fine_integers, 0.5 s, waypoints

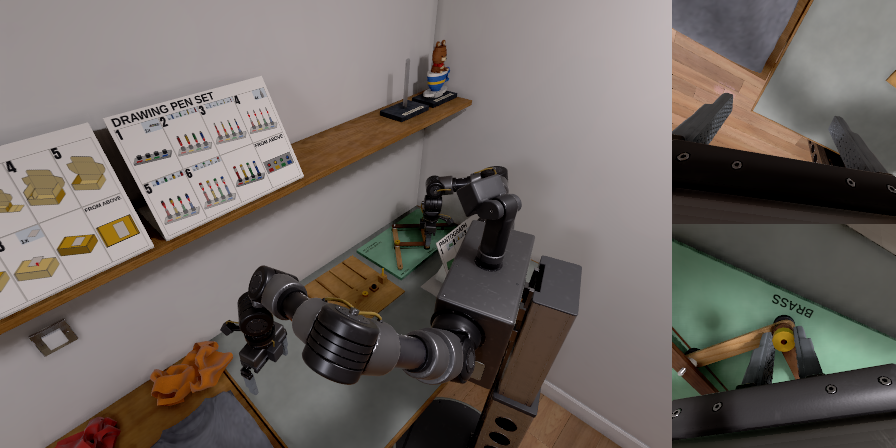R 356 -570 63, 0 -1 -100, -33 94 -1, 23. L 446 448 361, 0 0 -100, 0 -100 0, 110. Base. Camera 7 826 1201, 42 -69 -59, -87 -49 -4
35580,-56981,6253,5333,-30959,85,2285,44637,44798,36052,-31414,-4,4,11000,0,0,0

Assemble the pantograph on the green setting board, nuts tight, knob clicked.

35607,-56992,6240,1856,-31295,27,2026,44667,44837,36034,-31420,-2,-11,11000,-14,1,2
